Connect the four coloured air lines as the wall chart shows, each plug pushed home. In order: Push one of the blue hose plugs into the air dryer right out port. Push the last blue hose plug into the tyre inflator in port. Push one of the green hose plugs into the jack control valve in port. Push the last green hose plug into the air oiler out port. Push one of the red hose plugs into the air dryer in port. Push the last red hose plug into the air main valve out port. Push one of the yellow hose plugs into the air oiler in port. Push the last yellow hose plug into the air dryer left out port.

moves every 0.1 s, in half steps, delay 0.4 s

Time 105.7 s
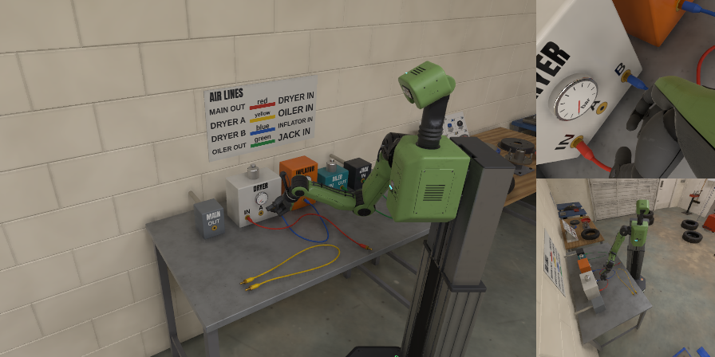C527 R508727608420559488524550583013t517527606i518567608m507544574r490540566e609710605

R552518493517472487500
R526514496508484492500
hold
R501502498
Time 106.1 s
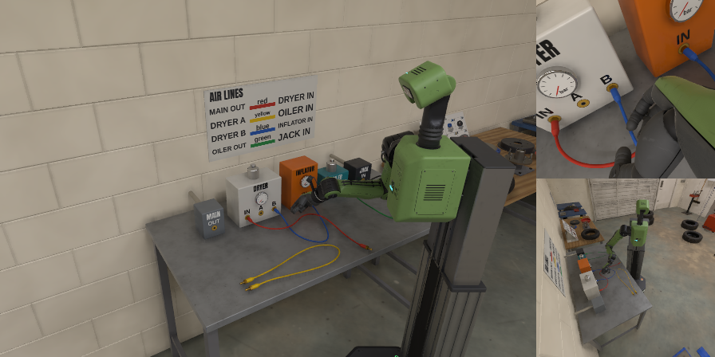C527 R527728605430567476495529595013t517527606i518567608m507544574r490540566e631697621

hold
hold
hold
R500494500
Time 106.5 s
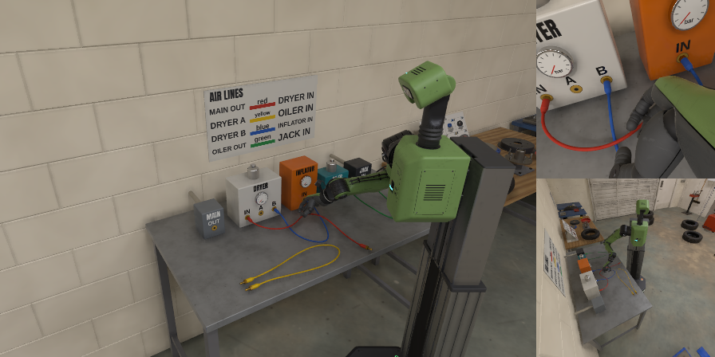C527 R532730604436572473487524596013t517527606i518567608m507544574r490540566e634693623

R500482500e498484500
R500466500e500466498
R500452500e498454500
R500448500e499452502
R498454500e498454500
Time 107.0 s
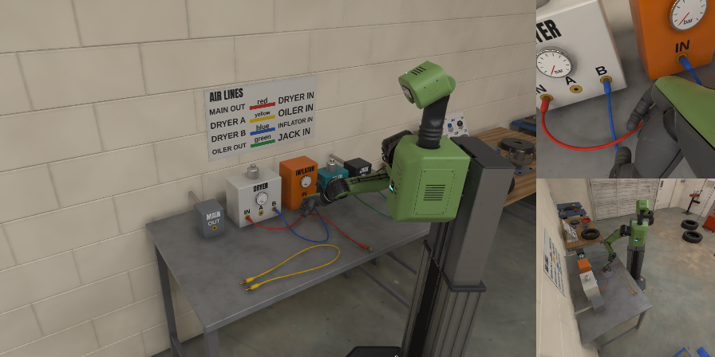C527 R532729604436572473487524596013t517527606i518567608m507544574r490540566e634692623

R499466502e500464498
hold
R500496500
hold
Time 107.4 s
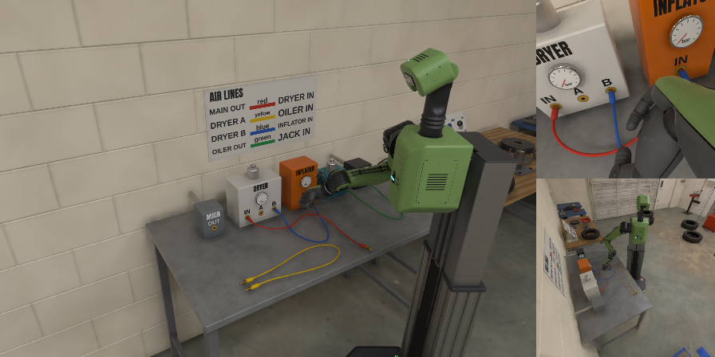C527 R532718604436572473487524596013t517527606i518567608m507544574r490540566e634682623

hold
hold
B498500502
B492500510
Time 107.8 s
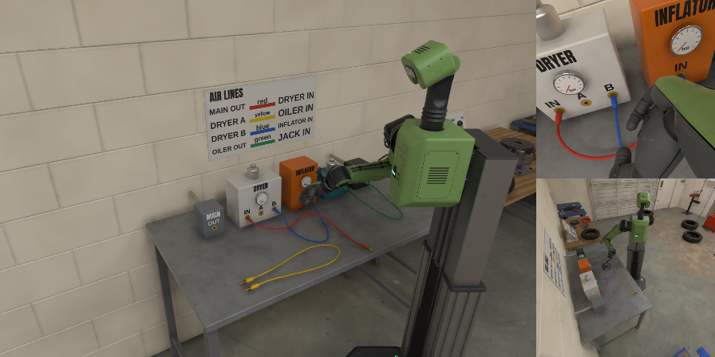C527 R532716604436572473487524596013t517527606i518567608m507544574r490540566e634680623

B484500523
B474499536
R503498497 B465499547
B458498555
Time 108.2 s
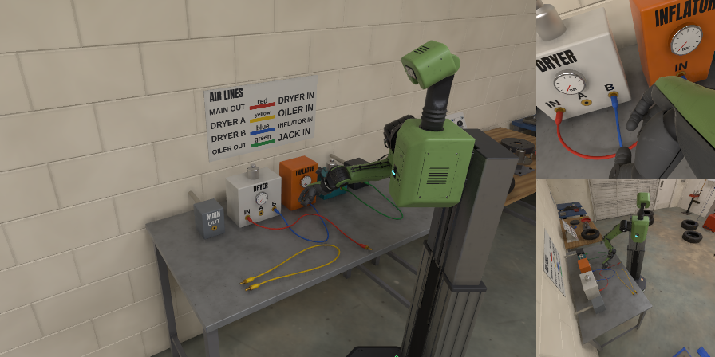C527 R532717603437572472486525596013t517527606i518567608m507544574r490540566e634680623

B452497565
R500498500 B448497572
B445496575
B443496578
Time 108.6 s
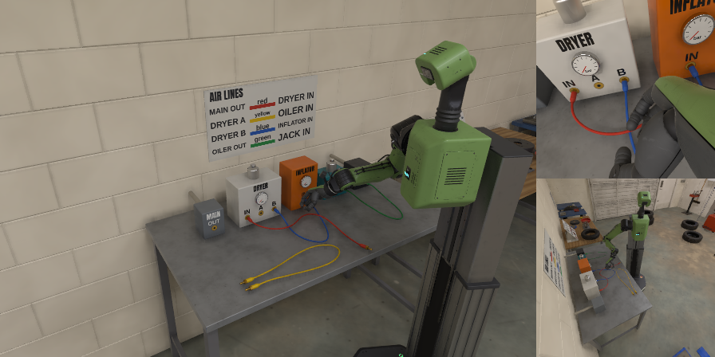C527 R536717590441572464473525593013t517527606i518567608m507544574r490540566e634680623

B444496578
B447496573
B450497569
B455497561
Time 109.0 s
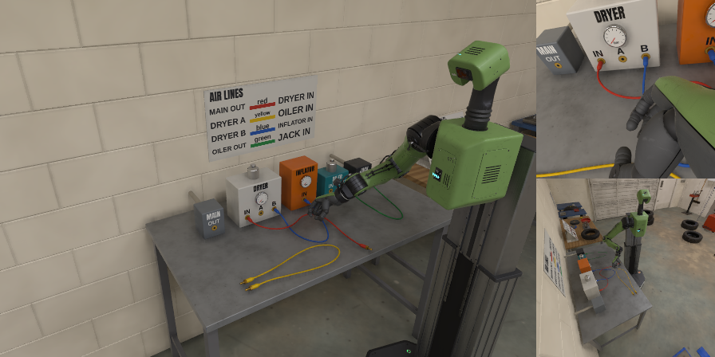C527 R546716569450572452453524585013t517527606i518567608m507544574r490540566e634680624

B462498552
B470498541
B478499529
R498502500 B488499516
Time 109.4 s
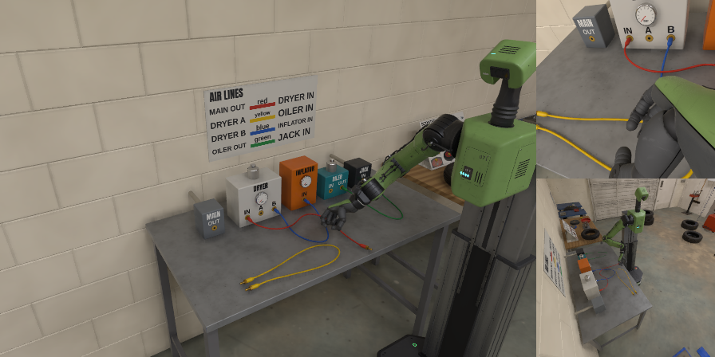C527 R561716552462572442435524572013t517527606i518567608m507544574r490540566e634680624

hold
R498502500
hold
hold
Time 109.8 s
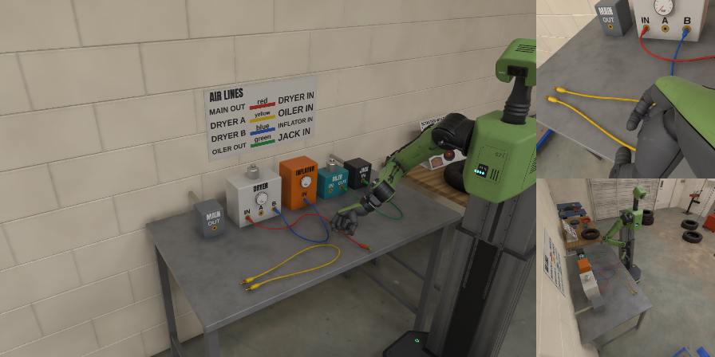C527 R567716548466572439430524567013t517527606i518567608m507544574r490540566e635680625

hold
hold
hold
R502508501507486502500 B500500500
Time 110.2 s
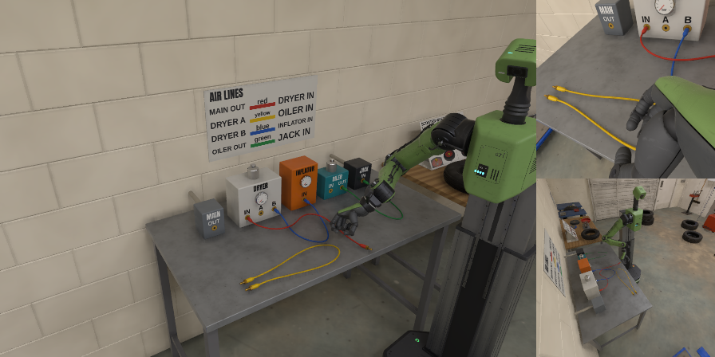C527 R566716548467572439430525567013t517527606i518567608m507544574r490540566e635680626

R505514503512468507500
R507522502517452510500
R509530502519442512500
R515534502519434512500
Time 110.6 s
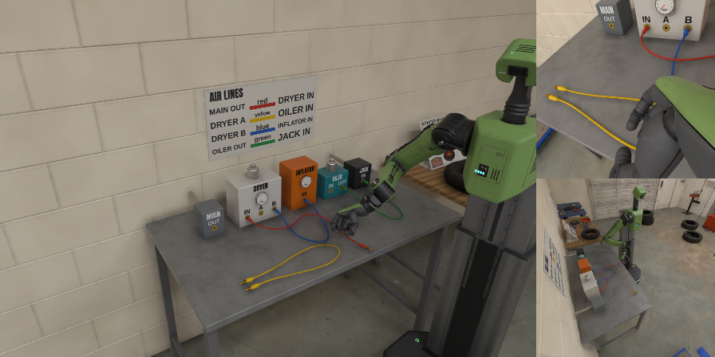C527 R566717548469573439428523565013t517527606i518567608m507544574r490540566e634679626

R522536507519428512500
R530538513517426512500
R536540522517426510500
R546542534514426507500
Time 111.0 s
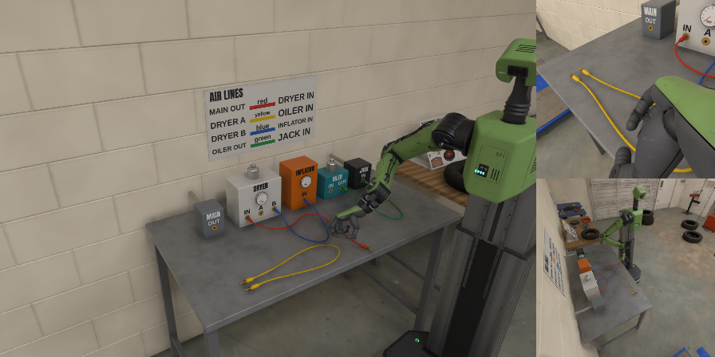C527 R569723549487579441406509533013t517527606i518567608m507544574r490540566e631667634

R557544546512426505500
R561546565509430502500
R564546583508436500500
R559540586509450496500
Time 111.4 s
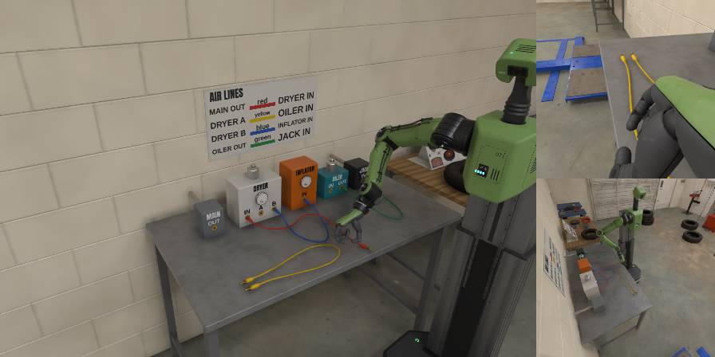C527 R580733555514587453404500473013t517527606i518567608m507544574r490540566e624653639

R549532581507468496500
R530526556501490498500
R516520531494506500500
R507510511494510500500
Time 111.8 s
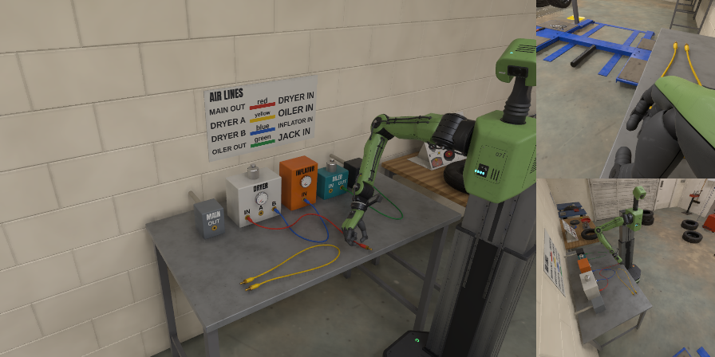C527 R592742570530589466421503438013t517527606i518567608m507544574r490540566e619642641

R502502501
hold
hold
hold
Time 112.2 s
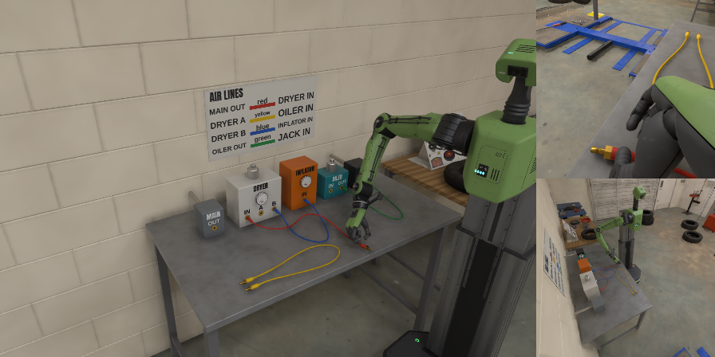C527 R596746579531588465422502437013t517527606i518567608m507544574r490540566e625644643

R504502499504490507500
R506506499508484517500
R506514499509492518500
R504522501506506517500
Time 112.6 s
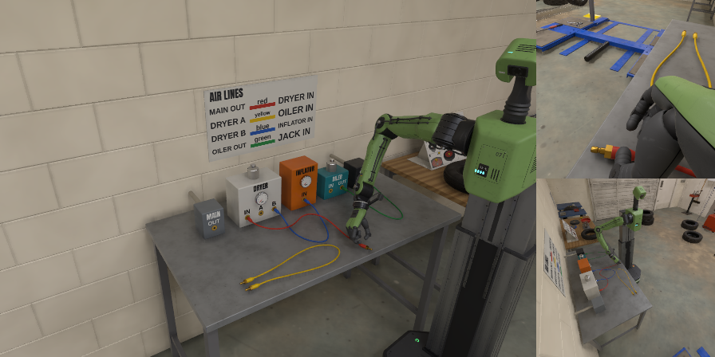C527 R596746578531589465422502437013t517527606i518567608m507544574r490540566e625644643

R504526501500518510500
R504526499495522505500
R501522498495520503500
R500516498496514501500
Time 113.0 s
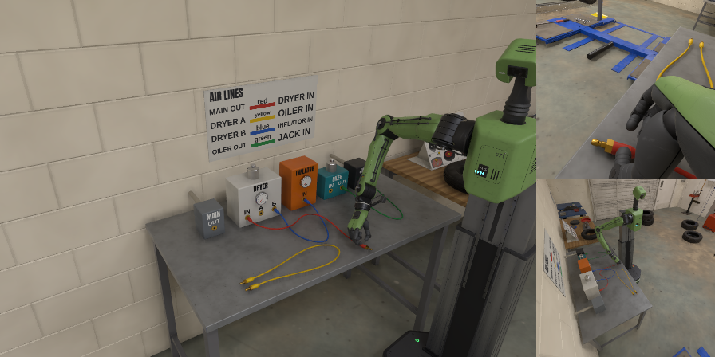C527 R597749578522593471425497434013t517527606i518567608m507544574r490540566e629648643

R498508500
R500502500500502500500
R500502500
Rt499499502m499500500
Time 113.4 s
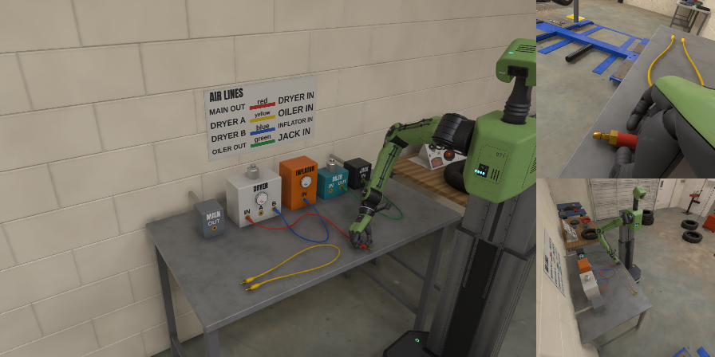C527 R597754578515592465417493445013t517528605i518567608m507544574r490540566e640656643

Rt500503501i500496500
Rt500504501i500495500
Ri500495500
Rt499503501i500495500
Rt499502501i500495500
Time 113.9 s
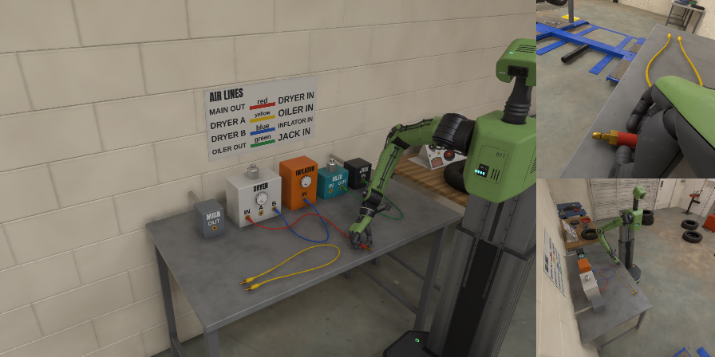C527 R597754578515593465416493446012t518528605i518566608m506544574r490540566e640656643

Rt499502501i501495500
Rt499500500i501497498
Rt500505497i501493495m500500498r500501498
Rt501511495i502489493m501500497r500500497
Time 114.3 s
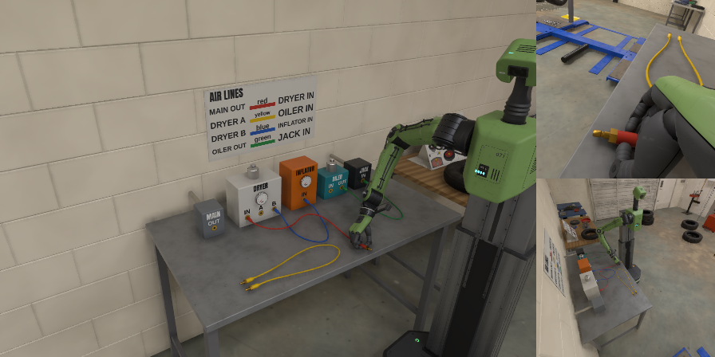C527 R597754578515593465416493446005t518532606i518561608m506543574r490540566e640656643

Rt501512494i502489493m501500497r500500497
Rt501513495i503487494m500500497r500500497
Rt500511495i502489495m500500497r500500497
Rt499506497i501493497m500500497r500500497
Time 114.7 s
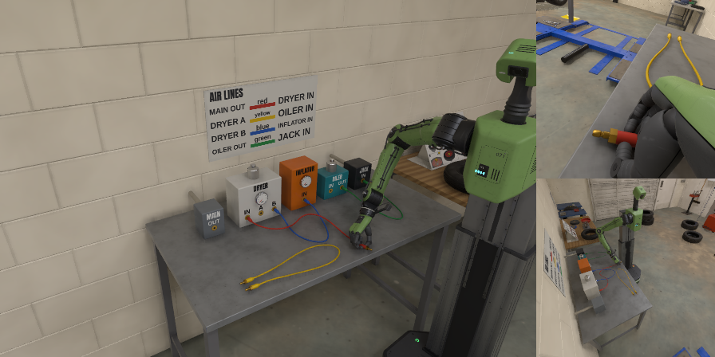C527 R597754578515593465416493446003t518533605i518558607m506543573r490541564e640656643

Rt500508496i502491496m500500497r500501497
Rt500509496i502490495m500500497r500501497
Rt500512494i502487493m500500497
R500494500500498498500t501517490i503482489r500501498
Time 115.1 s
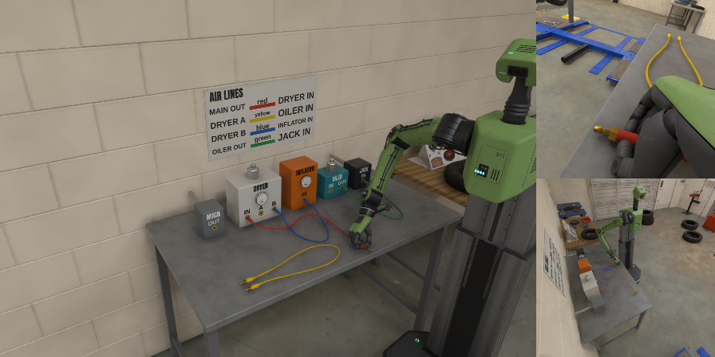C527 R597754578515593465416493446002t519534605i518558608m507544568r490540560e640656643

R500488502500496494500t501518490m500501498
R498482500502492493500r500501499
R495476495502490493500t501513493i502487493m500501498r500501499
R485470481506486499500t500509496i501491496m500501498
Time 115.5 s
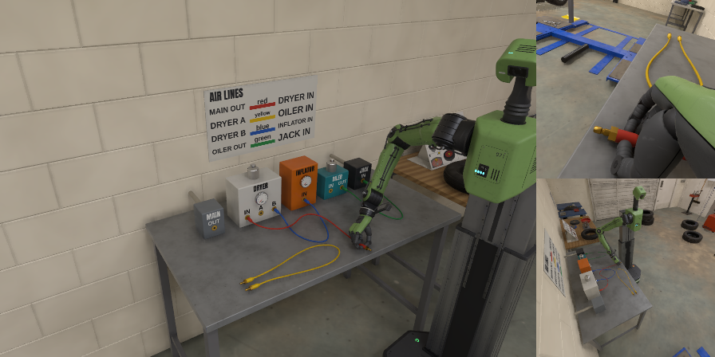C527 R597754578515593465416493446002t519534606i518558608m507544565r490541557e639656643

R470464462509488504500m500501499
R447458437505502511500
R429456421498522515500m500500501
R411456425499540519500t501510494i502489494
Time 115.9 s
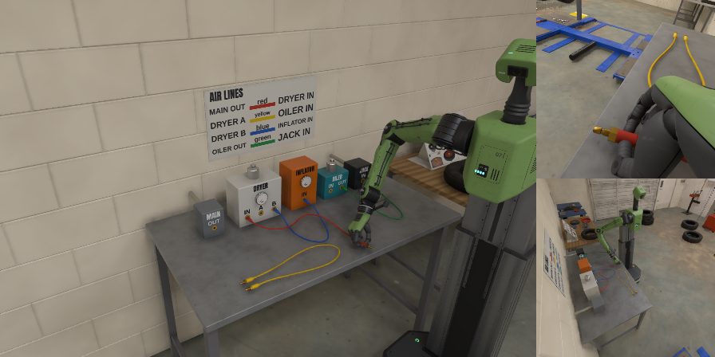C527 R596750578521592468420498440003t519534606i518558608m507545562r490543555e630649643

R401456442500554518500t501512493i502488493
R404464464501568512500t501514492i502486492
R412476479500576506500t501516491i502484490
R423486488498578500500t502518490i504483489
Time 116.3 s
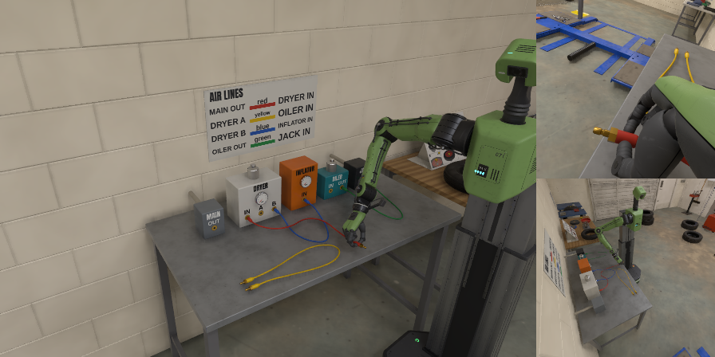C527 R581740563509595469414491450003t518534606i519558608m507545562r490543555e625652640

R434494492494578493500t502520488i503481487
R449502492495574487500i503482488
R461508491494566483500
R469508491494552485500
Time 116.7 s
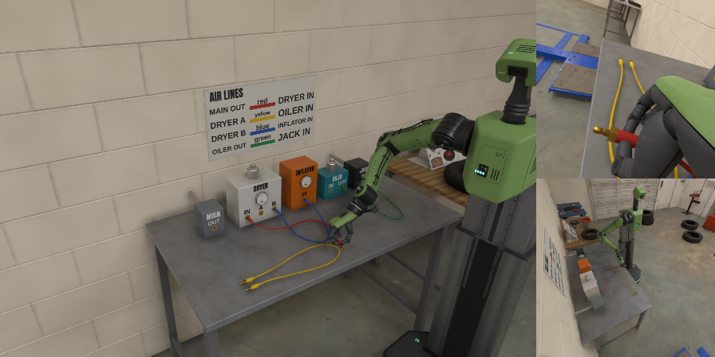C527 R562734558488595470401487499003t518534606i519557608m507545563r490543555e630670632

R477506491495536489500
R487504497498520492500t502518489i503483489
R496502501t501513493i502487493m500500499
R500498502500500500500t501509495i501491495
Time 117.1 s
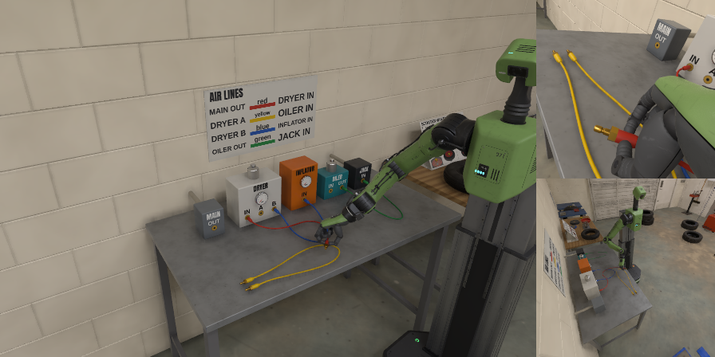C527 R553736556484595473410498544002t518534606i519557608m507545563r490543555e631688615

R500498500
hold
Ri502491495m500500501
hold
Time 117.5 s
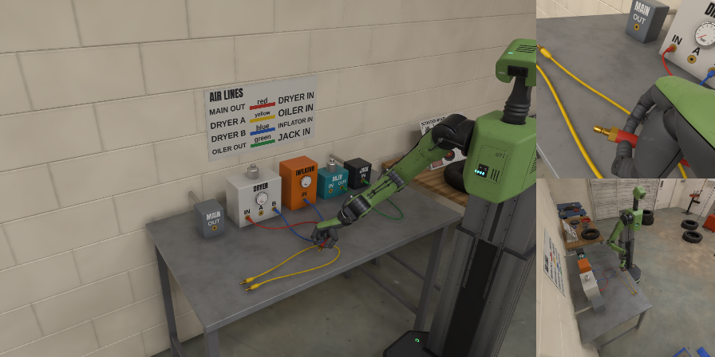C527 R551736555485595473415501552003t518534606i520557608m507545562r490543555e630690611

B502500499
B507500496
B516500491
B525500486
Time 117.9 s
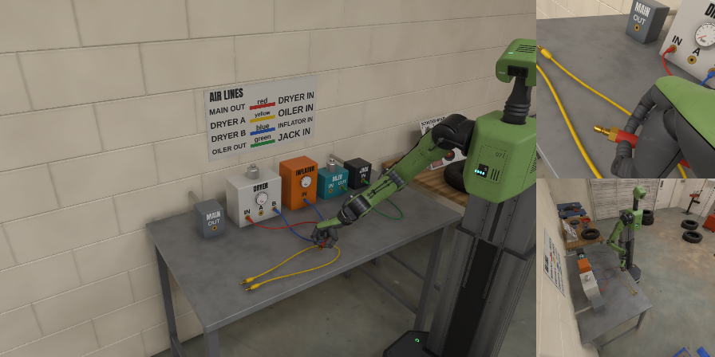C527 R551736555485595473415501552003t519534606i518558608m507545562r490543555e630690611

B535499481
B543499476
R498502500 B550499473
B556499470
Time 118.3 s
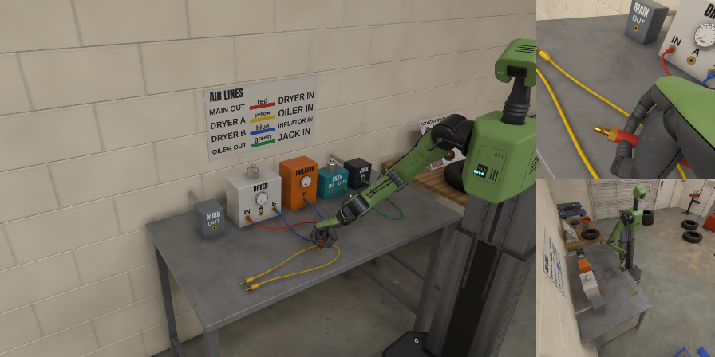C527 R547736556484595473416501554003t519534606i519558608m507545563r490543555e627690609

B561498466
B565498462
B568498461
R500500500 B571497460
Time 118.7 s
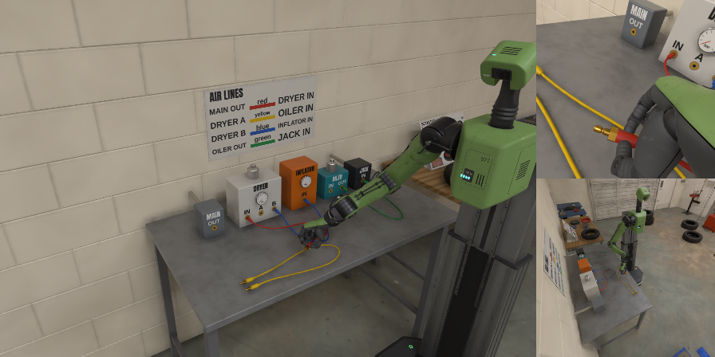C527 R532736555482595475420501560003t519534606i519558608m507545563r490543555e616690602

B572497459
B571497461
B569498463
B566498464
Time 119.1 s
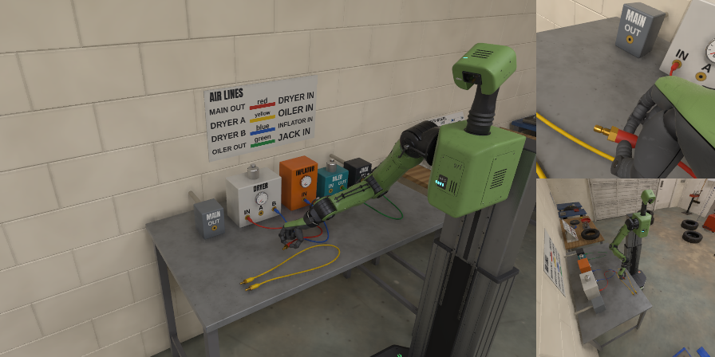C527 R513736557479595477427501568003t519534606i519558608m507545563r490543555e600690594

B562498465
B557498467
B551498472
B543499477
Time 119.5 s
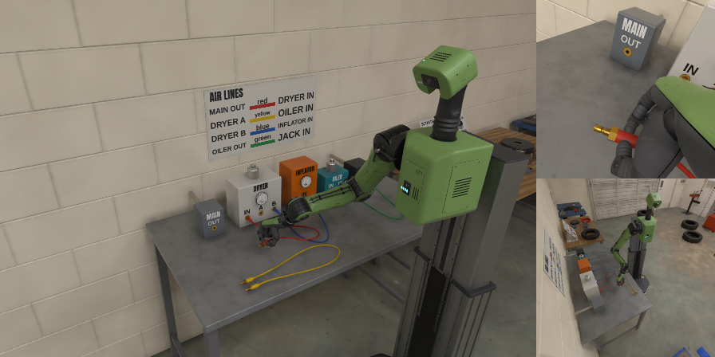C527 R489736561477595480436501577003t519534606i519558608m507545563r490543555e582690588

B536499481
R502498500 B527499485
B518499490
B508500496
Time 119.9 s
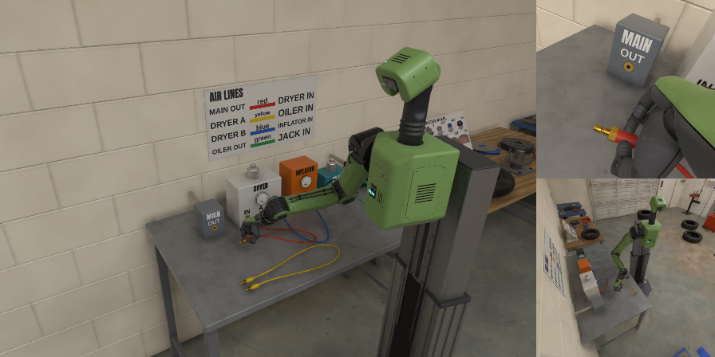C527 R473736566475595482443501582003t519534606i519558608m507545563r490543555e569690585

hold
hold
R495492503493516504500 B500500500
R483488508485534506500
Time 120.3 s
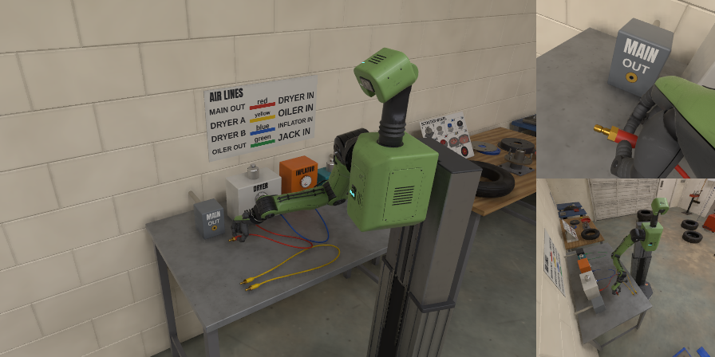C527 R467736568475595483446501584003t519534606i519558608m507545563r490543555e563690583

R474488511479552507500
R470492514475564508500t501510494i502490495
R471496517475572506500t501512493i502488494
R471502517474578504500t501514492i502486492
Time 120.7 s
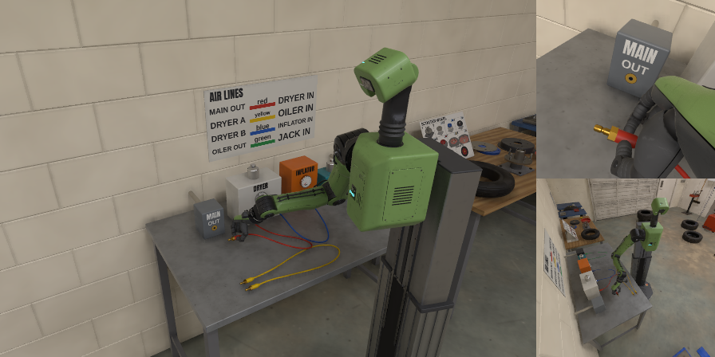C527 R467735568471594481452503588003t519534606i519558608m507545563r490543555e561691582

R471510517478580501500t501516491i502484491
R471516517481578497500t502518489i503483489
R474522519484574492500t502520488i503482488
R478524518489568488500
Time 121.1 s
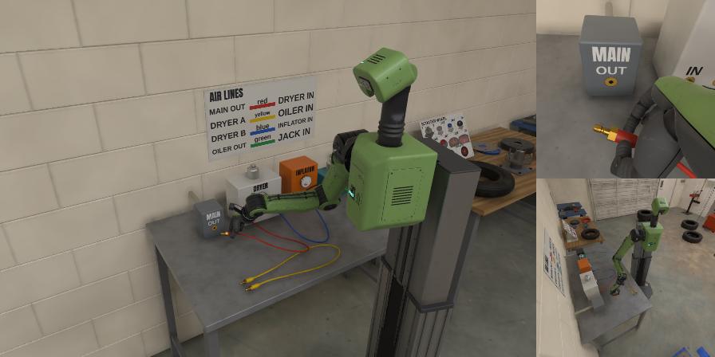C527 R459734572456588483505521598003t519534606i519558608m507545563r490543555e550694575

R483522516492562485500
R487520514494554485500
R492518510497542486500
R495516512498534490500
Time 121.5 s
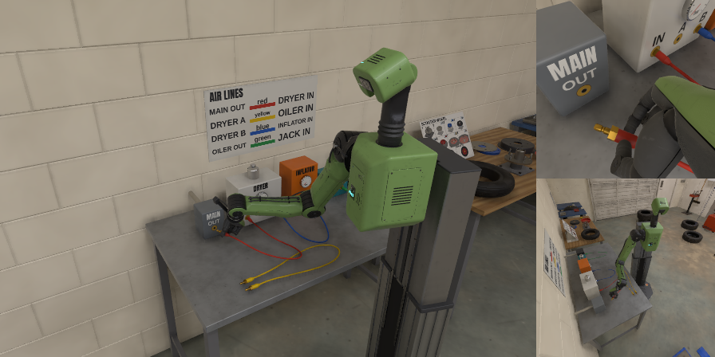C527 R454738575454588496550530581002t519534606i519557608m507545563r490543555e534694565

R495514514500526494500t501518489i503483490
R492510516500518498500t501513492i503487493m500500499
R495506512500510500500t500509495i501491496
hold
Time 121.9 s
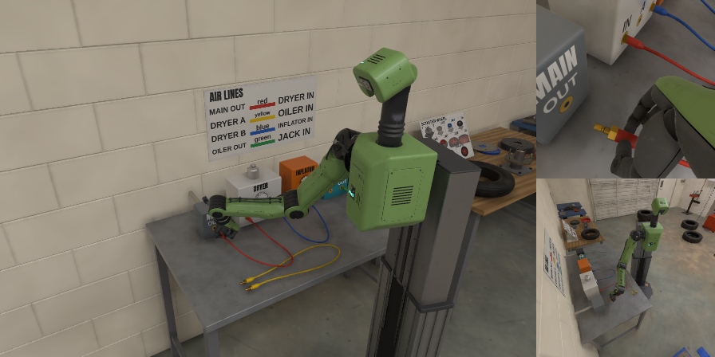C527 R451743579464593508580526554002t519535606i519557608m507545563r490543555e521689559

hold
Rm500500501
R500498500
hold
